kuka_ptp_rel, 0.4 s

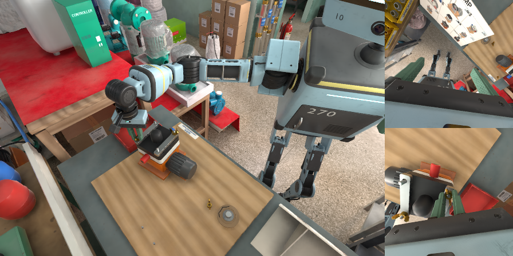R joints 90 86 -54 68 83 -103 -32, 377 -710 190, 1 0 -100, 22 -98 0, 17. L joints 150 0 -81 59 121 -115 69, 432 -20 479, 0 0 -100, 0 -100 0, 110. Torso joints 448. Base. Camera 782 -348 772, -64 -22 -74, -28 96 -3

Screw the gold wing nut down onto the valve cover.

R: PTP_REL {A1 1.33, A2 -0.69, A3 1.04, A4 -0.88, A5 -2.09, A6 -1.17, A7 -0.97}
R: GRIP(47.6)
L: PTP_REL {A1 -0.02, A2 0.05, A3 0.00, A4 0.05, A5 0.00, A6 0.01, A7 0.00}
